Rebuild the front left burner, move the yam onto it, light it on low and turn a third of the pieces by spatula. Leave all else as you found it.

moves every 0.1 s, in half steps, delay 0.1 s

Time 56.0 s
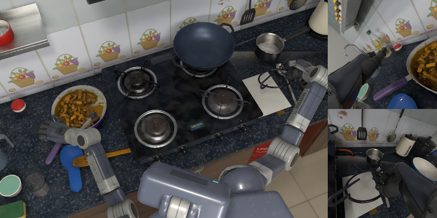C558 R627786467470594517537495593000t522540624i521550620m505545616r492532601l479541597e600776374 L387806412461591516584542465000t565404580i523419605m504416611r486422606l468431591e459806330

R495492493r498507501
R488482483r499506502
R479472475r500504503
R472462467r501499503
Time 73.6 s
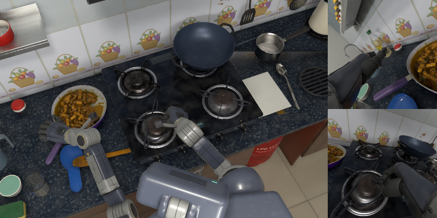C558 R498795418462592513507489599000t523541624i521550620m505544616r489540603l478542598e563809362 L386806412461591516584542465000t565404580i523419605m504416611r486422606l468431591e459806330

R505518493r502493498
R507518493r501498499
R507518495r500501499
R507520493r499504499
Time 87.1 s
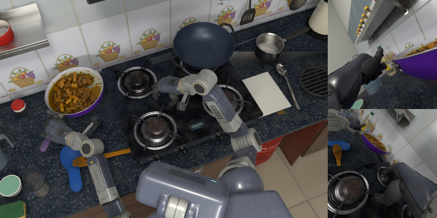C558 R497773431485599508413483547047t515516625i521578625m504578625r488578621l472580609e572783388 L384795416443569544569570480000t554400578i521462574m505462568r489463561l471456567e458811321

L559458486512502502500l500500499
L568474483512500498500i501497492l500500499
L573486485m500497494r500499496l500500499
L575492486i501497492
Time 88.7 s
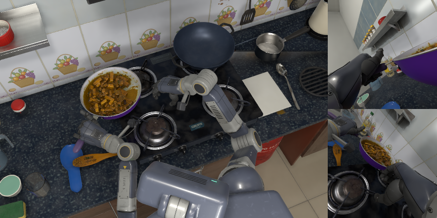C558 R497773431485599508413483547047t515516625i521578625m504578625r488578621l472580609e572783388 L417789412439565546565574480000t554400578i522465570m505465565r489465557l471455565e463814313

B481483499
R509496493500500502500 B471475499
R513494490 L515486490l500500499 B463468499
B457464499
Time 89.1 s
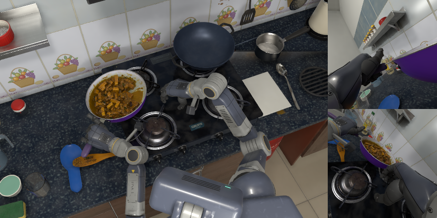C558 R510773424485599508413483547047t515516625i521578625m504578625r488578621l472580609e586783381 L431790404440566545566573480000t554400578i522465570m505465565r489465556l471456565e477814306

B453461499
Li500496492m500497494 B453460499
B455461499
B459464499
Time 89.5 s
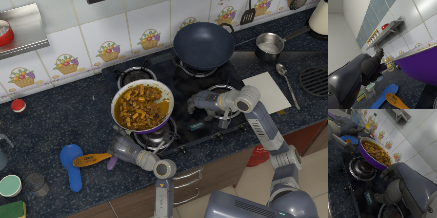C558 R532772413485598508413483547047t515516625i521578625m504578625r488578621l472580609e604783371 L453789393440566546565573480000t554400578i521466570m505465565r488465556l471456565e495814296

Li501496492 B464469499
Lm500496494 B472476499
B481484499
Lr500498496 B491493500
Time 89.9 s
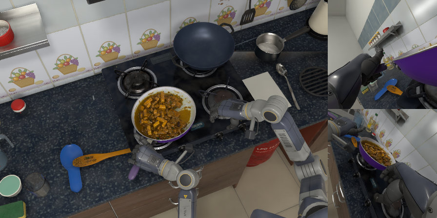C558 R550772404484598508414482547047t515516625i521578625m504578625r488578621l472580609e623783361 L471789385440565546565574480000t554400578i522466569m505465564r488466556l471456564e514814287

hold
Li500496492
hold
Ll500500499
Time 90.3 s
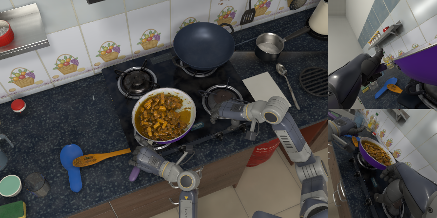C558 R549773404485599508413483547047t515516625i521578625m504578625r488578621l472580609e625783360 L470790385440566546565573480000t554400578i521466569m505465564r488466555l471456564e516814285

hold
hold
hold
Lm500496494
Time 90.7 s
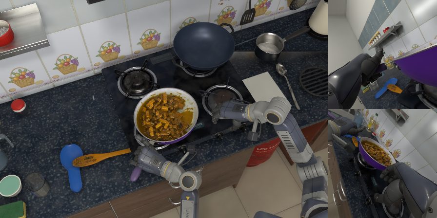C558 R551773403485598508414483547047t515516625i521578625m504578625r488578621l472580609e626783360 L471789384440565546565573480000t554400578i521467568m505466564r488466555l471456564e516814285

hold
hold
L499494494509498495500
L495496495512496496500
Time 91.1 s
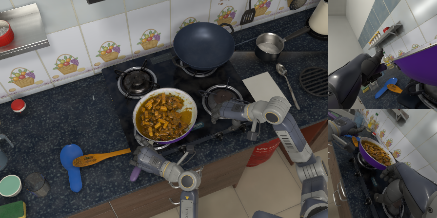C558 R550773404485599508414483547047t515516625i521578625m504578625r488578621l472580609e625783360 L471790384440566546565573480000t554400578i521467568m505466564r488466555l471456564e516814285

L489500493512494500500
L485502494512492502500
L483502494512492502500
L483500494512490500500
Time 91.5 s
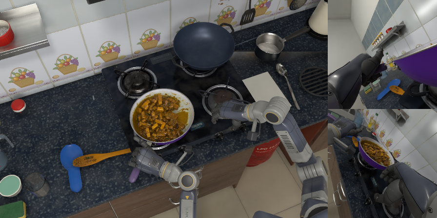C558 R550773404485599508414483547047t515516625i521578625m504578625r488578621l472580609e625783360 L467791384433560544561578485000t554400578i521467568m505466564r488466555l471456564e515814285

L487500496512492500500
L491498495514494498500i501495492
L495496495512496496500
hold
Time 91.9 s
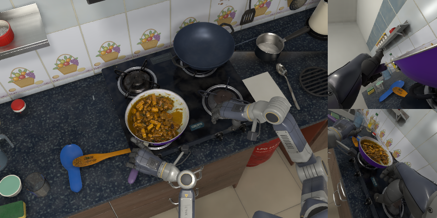C558 R550773404485599508414483547047t515516625i521578625m504578625r488578621l472580609e625783360 L465792384429557541558580489000t554400578i521467568m505466564r488466555l471456564e515814285

Lt502501500i501495492m501496494
Lt503501500
L501494496t505502501
L499500496t507503501m500496494
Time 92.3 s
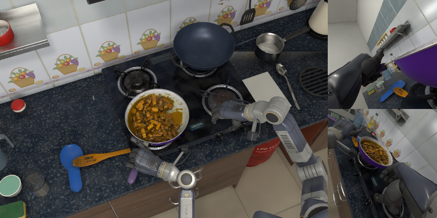C558 R550773404485599508414483547047t515516625i521578625m504578625r488578621l472580609e625783360 L465792384429557541558581489000t556400578i522467567m505466563r488466555l471456564e515814285

L499506496t508504502
L499510496
L500510498r500498496
L502506498507500495500m500496494
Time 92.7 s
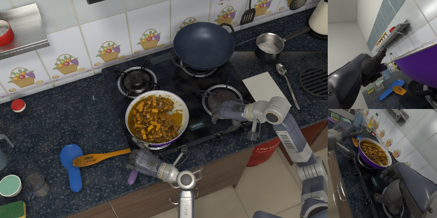C558 R550773404485599508414483547047t515516625i521578625m504578625r488578621l472580609e625783360 L464795384429557541558581488000t564404580i522467567m505466563r488466555l471456564e514814285

L502502498503500496500
L501498496503500496500
L501496496
Lm500496494
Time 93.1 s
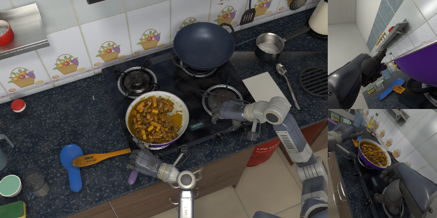C558 R551773403485599508414483547047t515516625i521578625m504578625r488578621l472580609e625783360 L464796384428557540557581487000t564404580i522467567m505466563r488466554l471456564e514814284

hold
L500500498496500501500i500497494m500498495l500500499
Li500495503m500496505r500499507l500499503
L499500496502500498500i500482524m500484530r500490531l499492516
Li501459536m500457546r499465548l498481522
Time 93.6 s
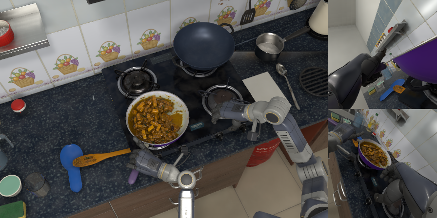C558 R551773403485599508414483547047t515516625i521578625m504578625r488578621l472580609e625783360 L464797384427557539556582485000t564404579i522466567m505466563r488466555l471456565e514814285

Li502461530m500456538r499461538l497480520
Li502466515m500468518r498465520l498482511
Li500487504m500487504r499483506
L500500498i500494501m500494501r499493503
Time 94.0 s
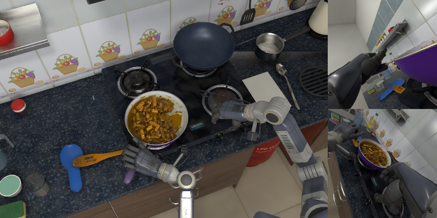C558 R551773403485599508414483547047t515516625i521578625m504578625r488578621l472580609e625783360 L464797384428557539557581486000t564404580i523425604m505422610r487429603l469435590e514814284

Li500500499
Lr500499500
Lm500499500
hold
